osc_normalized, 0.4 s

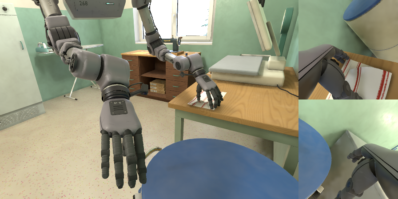R 732 -115 873, 22 -13 -97, 97 -11 23, 96, tips 15 -12 123, 26 105 124, 5 106 125, -16 106 122, -40 102 103. L 409 409 774, 4 12 -99, -100 6 -3, 96, tips 15 9 123, 26 -105 124, 5 -105 125, -16 -105 122, -40 -101 103. Base. Camera 1012 -196 1136, -83 40 -38, 44 90 -4

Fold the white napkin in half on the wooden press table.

[0.000, 0.000, 0.000, 0.000, 0.000, 0.000, -1.00, 0.000, 0.000, 0.000, 0.000, 0.000, 0.000, 0.000, 0.000, 0.000, 0.000, 0.000, 0.000, 0.000, 0.000, 0.000, -0.005, 0.008, 0.076, -0.001, 0.003, 0.001, -0.58, -0.002, -0.082, 0.007, -0.008, 0.078, 0.008, 0.000, 0.059, 0.000, 0.007, 0.052, 0.000, 0.010, 0.035, 0.017, 0.000, 0.000, 0.000]
